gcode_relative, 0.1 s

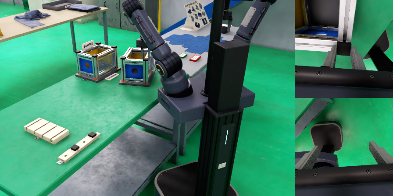R 333 -296 351, 0 0 -100, 0 -100 0, 110. L 455 168 195, 0 0 -100, -55 -84 0, 29. Base. Camera -1193 837 888, 81 -33 -49, -38 -92 0

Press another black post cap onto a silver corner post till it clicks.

T2 G91 G1 X0.7 Y-0.1 Z0.9 A0.0 B0.0 C0.0 S43.9
